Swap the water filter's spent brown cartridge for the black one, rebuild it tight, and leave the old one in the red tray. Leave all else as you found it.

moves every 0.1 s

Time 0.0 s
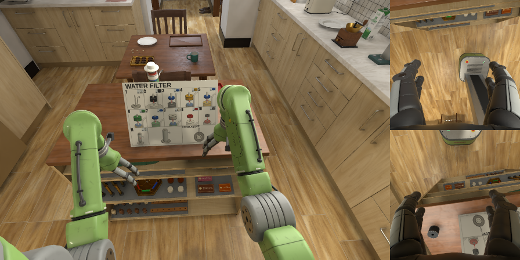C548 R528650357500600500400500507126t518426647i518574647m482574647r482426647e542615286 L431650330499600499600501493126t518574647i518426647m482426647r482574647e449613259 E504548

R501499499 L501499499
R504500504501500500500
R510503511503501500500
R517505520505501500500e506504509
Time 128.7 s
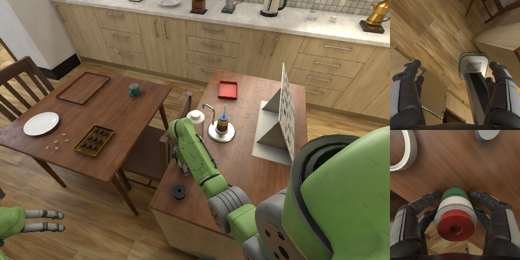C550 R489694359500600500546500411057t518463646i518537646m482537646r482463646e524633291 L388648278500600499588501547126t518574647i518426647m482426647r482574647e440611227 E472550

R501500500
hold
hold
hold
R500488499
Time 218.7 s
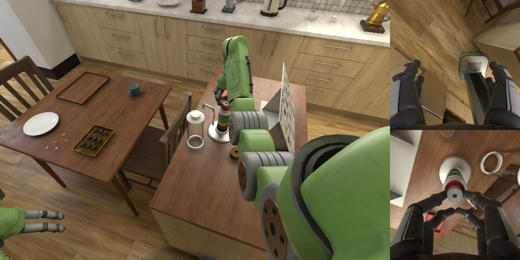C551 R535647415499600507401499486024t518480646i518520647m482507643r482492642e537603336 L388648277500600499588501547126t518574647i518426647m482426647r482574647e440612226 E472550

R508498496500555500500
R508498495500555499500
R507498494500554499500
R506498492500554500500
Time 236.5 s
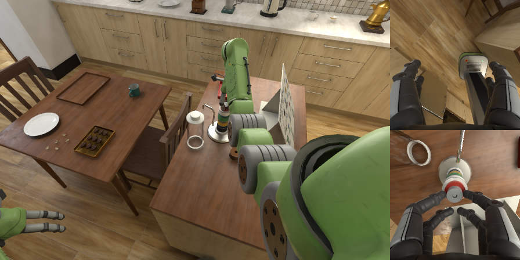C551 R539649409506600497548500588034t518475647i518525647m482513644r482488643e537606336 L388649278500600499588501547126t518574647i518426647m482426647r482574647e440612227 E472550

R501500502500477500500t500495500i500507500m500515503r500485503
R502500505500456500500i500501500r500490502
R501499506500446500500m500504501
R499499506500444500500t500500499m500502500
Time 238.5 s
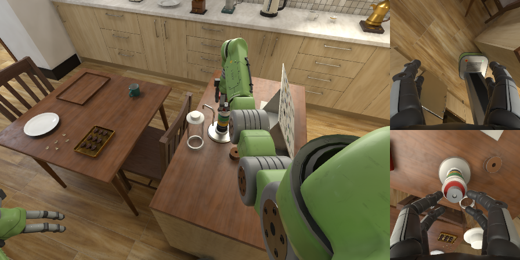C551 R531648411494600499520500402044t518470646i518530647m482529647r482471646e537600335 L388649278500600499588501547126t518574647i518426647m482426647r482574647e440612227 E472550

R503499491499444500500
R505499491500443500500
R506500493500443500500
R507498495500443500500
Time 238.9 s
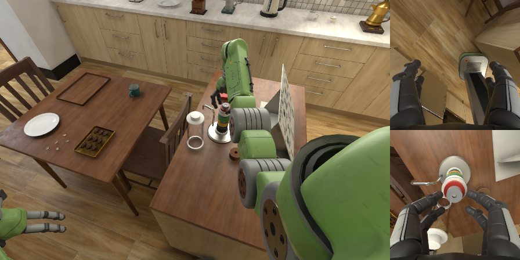C551 R533649408497600494586500448044t518470646i518530647m482529647r482471646e537597334 L388649278500600499588501547126t518574647i518426647m482426647r482574647e440613227 E472550

R507498495500443500500
R507498496500447500500
R505498497500466500500
hold
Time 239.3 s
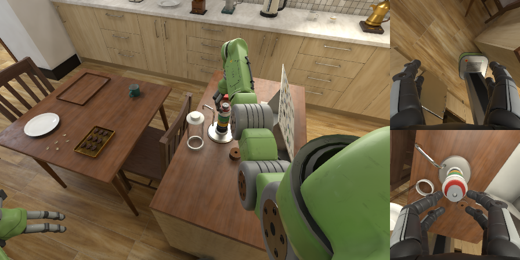C551 R536649407501600493599500516044t518470646i518530647m482529647r482471646e537594334 L388649278500600499588501547126t518574647i518426647m482426647r482574647e440613227 E472550

hold
hold
Rt500505500i500494500m500494500r500505500
R500499498500500500500t500511500i500488500m500489500r500511500
Rt500511500i500487500m500488500r500512500
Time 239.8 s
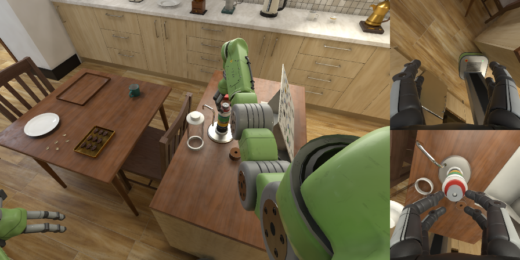C551 R536649407501600493598500517034t518475646i518525647m482524647r482475647e537593334 L388649278500600499588501547126t518574647i518426647m482426647r482574647e440613227 E472550

Rt500512500i500488500m500489500r500512500
Rt500501499i500496498m500497499r500502499
Rt500504497i500491495m500495497r500504497
Rt500508496i500485494m500492496r500507496
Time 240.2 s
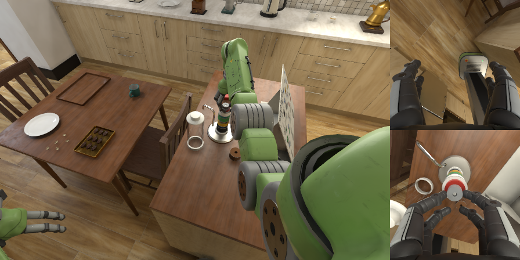C551 R536649407502600493598500517026t518479646i518521647m482515646r482484645e537593334 L388649278500600499588501547126t518574647i518426647m482426647r482574647e440613227 E472550

R500499499i500486495
R498498499500512500500t500510497i500486495m500494498r500506498
R495498499500532500500
R492498500500547500500
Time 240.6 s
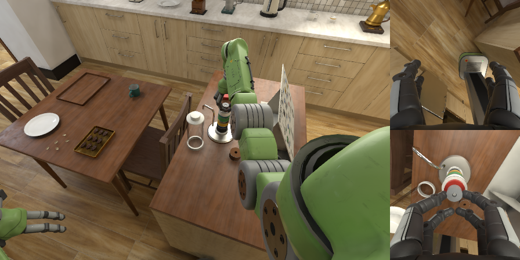C551 R535649407500600493600500497024t518479646i518520646m482508642r482491642e537594334 L388649278500600499588501547126t518574647i518426647m482426647r482574647e440613227 E472550

R492498501500553500500
R494499503501553500500
R495499504501553499500
R497498504500553499500
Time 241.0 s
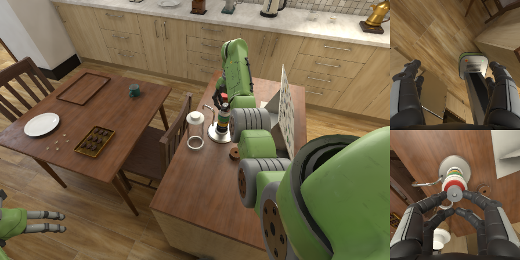C551 R532649408495600495570500428024t518480646i518520646m482507642r482492642e537599335 L388649278500600499588501547126t518574647i518426647m482426647r482574647e440613227 E472550

R498499505500554500500
R500499506500554500500
R501499505501553500500
R502499505501553500500
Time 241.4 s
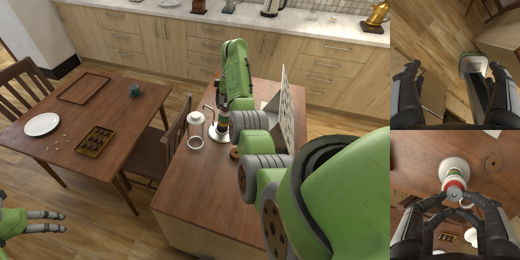C551 R531649411493600500499500400024t518479646i518520646m482507642r482492642e537602335 L388649277500600499588501547126t518574647i518426647m482426647r482574647e441613227 E472550

R503499505500553500500
R505499505500554500500
R507499504500554500500
R508499503500554500500
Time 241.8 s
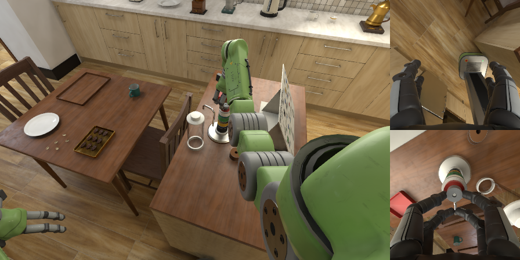C551 R532649414495600505429500429024t518479646i518520646m482507642r482492642e537604335 L388649277500600499588501547126t518574647i518426647m482426647r482574647e441613226 E472550

R508499501500553499500
R509499500500553499500
R509498498500553500500
R509498496500554500500
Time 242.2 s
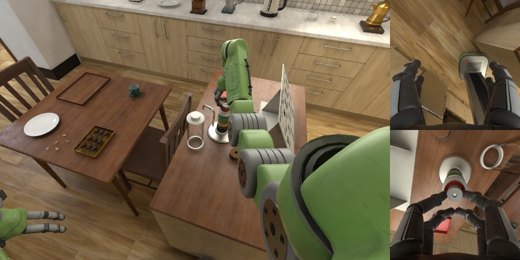C551 R535649415500600507400500499024t518480646i518520646m482507642r482492642e537605336 L388649277500600499588501547126t518574647i518426647m482426647r482574647e441613226 E472550

R508498495500553500500
R506499494500553500500
R505499493500553500500
R504499491500553500500
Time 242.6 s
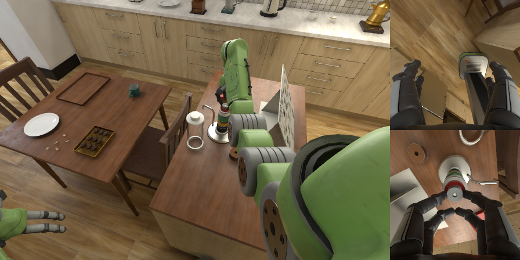C551 R538649414505600506428500569024t518480646i518521646m482507642r482492642e537605336 L388649277500600499588501547126t518574647i518426647m482426647r482574647e440613227 E472550

R503500491500553500500
R502500491499554500500
R500499490499554500500
R499499490500553500500
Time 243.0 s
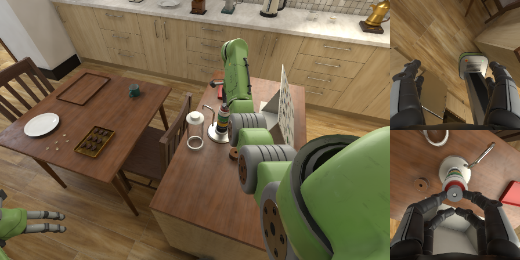C551 R539649412507600500498500600024t518480646i518520646m482507642r482492642e537605337 L388649278500600499588501547126t518574647i518426647m482426647r482574647e440613227 E472550

R497500491500553500500
R497500493500542500500i499486496
R498500496500521500500
R498500498
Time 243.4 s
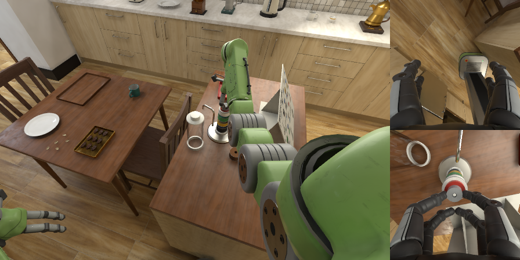C550 R539649410506600497552500585024t518480646i518520646m482507642r482492642e537606337 L388649278500600499588501547126t518574647i518426647m482426647r482574647e440613227 E472550

hold
Rt501510497i499487496m500498500r500502500
Ri499487496
Rt500505498i499493498m500499500r500501500
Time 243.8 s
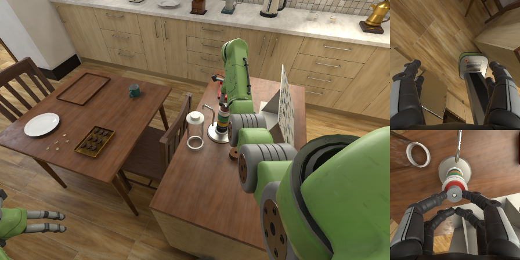C550 R539649410506600497552500585023t518480646i518519646m482507643r482492643e537606337 L388649278500600499588501547126t518574647i518426647m482426647r482574647e440613227 E472550

R499500499500499500500t500501500i500499500m500501500r500499500
R499500499500498500500t500500499i500500499m500502500r500498500
Rt500499500i500501500m500502500r500498500
R499499498500498500500i500501500m500503500r500497500
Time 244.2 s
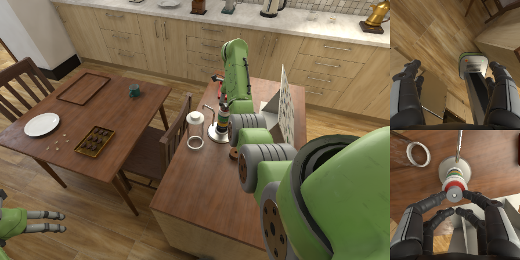C550 R539649410506600497551500586027t518478646i518521646m482508643r482491643e537606337 L388649278500600499588501547126t518574647i518426647m482426647r482574647e440613227 E472550

R500499498t500498500i500502500m500503500r500497500
R500499498500498500500t500491500i500509500m500515502r500486502
Rt500492500i500510500m500517503r500484503
R501499500500487500500t500495500i500509500m500515503r500486503
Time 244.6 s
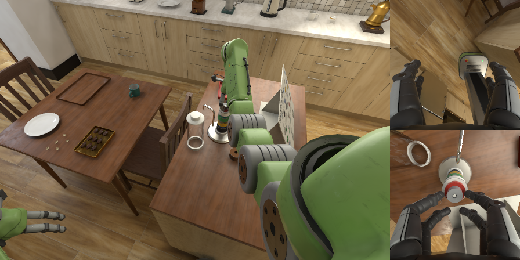C551 R539649409506600497549500587041t518471646i518528646m482520645r482480644e537606336 L388649278500600499588501547126t518574647i518426647m482426647r482574647e440613227 E472550

R502499503500465500500t501500500i500502500m500509502r500491502
R502499505500449500500t500501500m500505501
R501499506500443500500
R499498506500443500500
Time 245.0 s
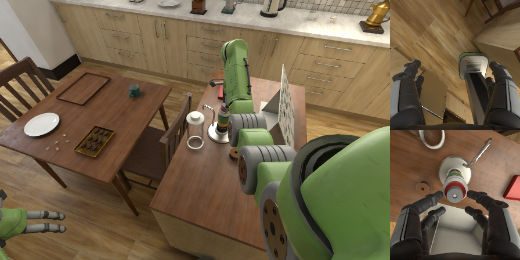C551 R539650412507600501487500599044t518470646i518530646m482529646r482472646e537605336 L388649278500600499588501547126t518574647i518426647m482426647r482574647e440613227 E472550

R497498505500443500500
R495498504501443500500
R494499503501443500500
R494499502500443500500
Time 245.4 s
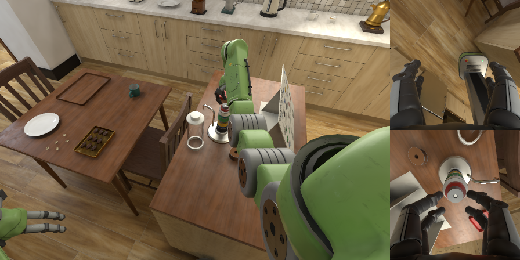C551 R538649415504600506418500558043t518471646i518530646m482529646r482471646e537605336 L388649278500600499588501547126t518574647i518426647m482426647r482574647e440613227 E472550

R493499501500443500500
R492499500500443500500
R491500498500443500500
R492498497500443500500e500499501
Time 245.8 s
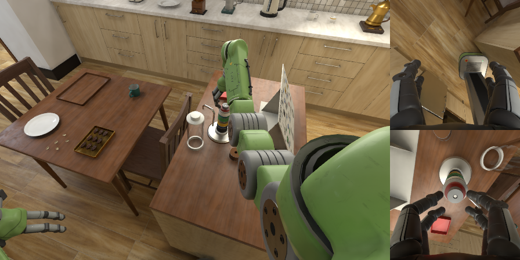C551 R534649415498600506402500478043t518471646i518530646m482529646r482471646e537604336 L388649278500600499588501547126t518574647i518426647m482426647r482574647e440613227 E472550

R493498494500443500500
R494498493500443500500
R494498492500443500500r500499500
R496499491500443500500
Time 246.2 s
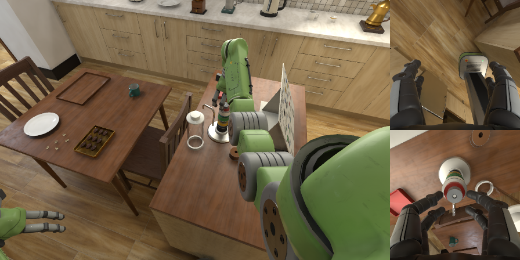C551 R532649413494600503450500413043t518471646i518530646m482529646r482471646e537603336 L388649278500600499588501547126t518574647i518426647m482426647r482574647e440612227 E472550

R497498491500443501500
R499498490500443501500
R502499490500443500500
R504499491500443500500
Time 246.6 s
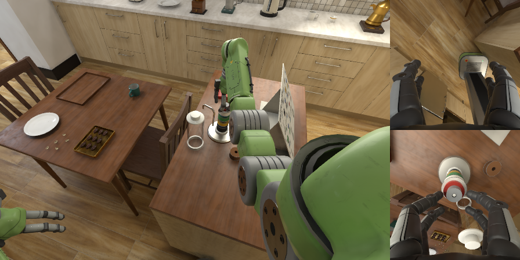C551 R531648410493600498531500405043t518471646i518530646m482529646r482470646e537600335 L388649278500600499588501547126t518574647i518426647m482426647r482574647e440612227 E472550

R505500491500443500500
R505500492500443500500
R506499494500443500500
R507498496500443500500
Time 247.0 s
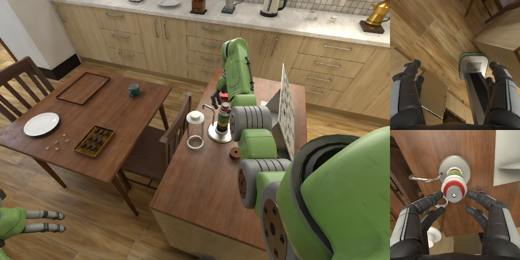C551 R534649408497600493591500459043t518471646i518530646m482529646r482470646e537596335 L388649278500600499588501547126t518574647i518426647m482426647r482574647e440612227 E472550

R508498497500443500500
R506498498500455500500
R503499498500477500500
hold
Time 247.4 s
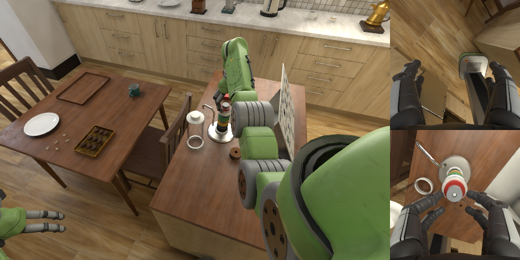C551 R536648407502600493598500519043t518471646i518530646m482529646r482470646e537592334 L388649278500600499588501547126t518574647i518426647m482426647r482574647e440612227 E472550

hold
hold
R500498499t500505500i500495500m500495500r500505500
R500497500t500511500i500489500m500489500r500511500
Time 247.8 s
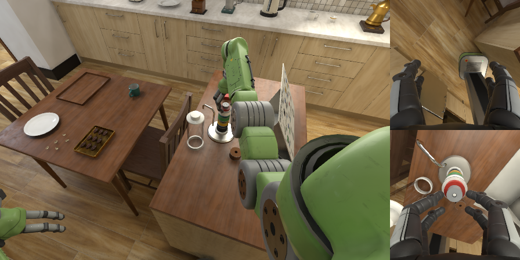C551 R536648407502600493598500520038t518473647i518528646m482527646r482473646e537592334 L388649278500600499588501547126t518574647i518426647m482426647r482574647e440612227 E472550

Rt500512500i500488500m500488500r500511500
Rt500511500i500488500m500488500r500511500
R500499498t500502499i500498499m500498499r500502499
Rt500509495i500487494m500490495r500510495
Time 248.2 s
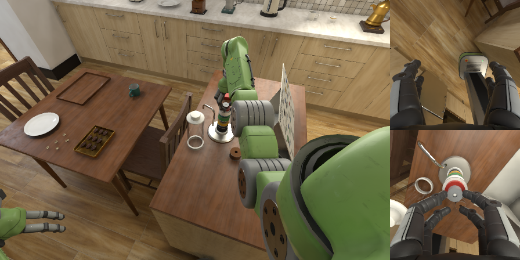C551 R536648408502600493598500520026t518479647i518521647m482516646r482483646e537591335 L388649278500600499588501547126t518574647i518426647m482426647r482574647e440612227 E472550

Rt500516492i500476489m500482490r500519491
Rt500520491i500473487m500479489r500522489
Rt500522491i500472487m500484492r500517492
R499498498501504500500m500487494r500513494
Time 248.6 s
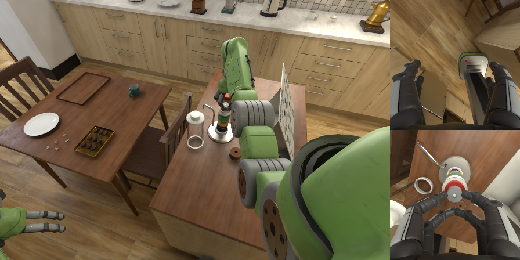C551 R536648407502600493598500519023t518480646i518520646m482505640r482494641e537591334 L388649278500600499588501547126t518574647i518426647m482426647r482574647e440612227 E472550

R497498498501521500500
R494498498500540500500
R493498499500549500500
R493498500500551500500
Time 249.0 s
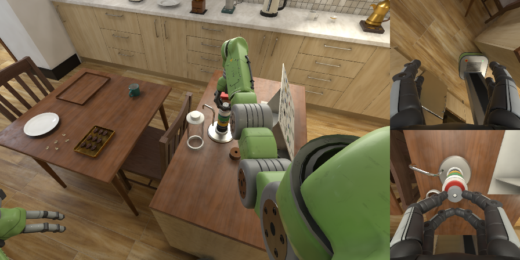C551 R534648408498600493593500464023t518481646i518520646m482505641r482494641e537594334 L388649278500600499588501547126t518574647i518426647m482426647r482574647e440612227 E472550

R494498501500552500500
R494498503500552500500
R495498504500552499500
R496498505501552499500
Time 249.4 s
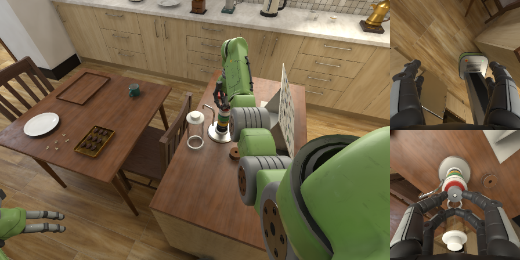C551 R531648410494600496543499410023t518481646i518520646m482505641r482494641e537598335 L388649278500600499588501547126t518574647i518426647m482426647r482574647e440612227 E472550

R498498506501551500500
R500498506500551500500
R501499506500551500500
R502499506501552500500
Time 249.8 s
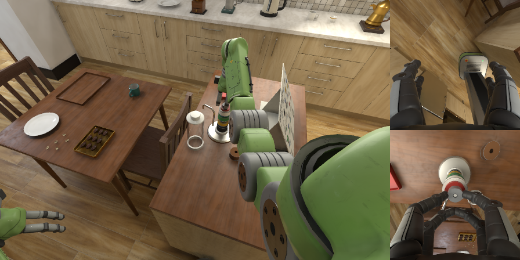C551 R531648413493600501470499405023t518481646i518521646m482505641r482494641e537601336 L388649278500600499588501547126t518574647i518426647m482426647r482574647e440612227 E472550

R503499505501552500500
R503499504500552500500
R504498503500551500500
R505498502500551500500
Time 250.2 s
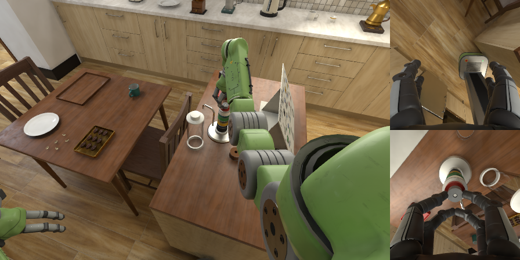C551 R533648415496600506413500451023t518481646i518520646m482505641r482494641e537603336 L388649278500600499588501547126t518574647i518426647m482426647r482574647e440612227 E472550

R506498501500551500500
R507499500500551500500t501520492i500470487
R506498499500545499500
R505498498500537499500
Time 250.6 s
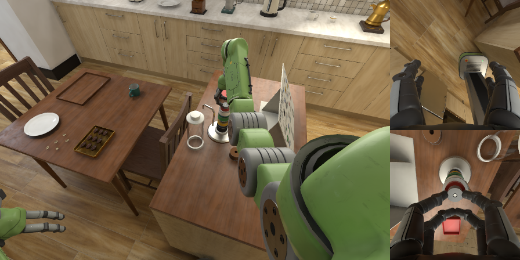C551 R536648416501600507401500517023t519481646i518520646m482505641r482494641e537604337 L388649278500600499588501547126t518574647i518426647m482426647r482574647e440612227 E472550

R504498498500528500500
R503498498500521500500
R502498498500512500500
hold
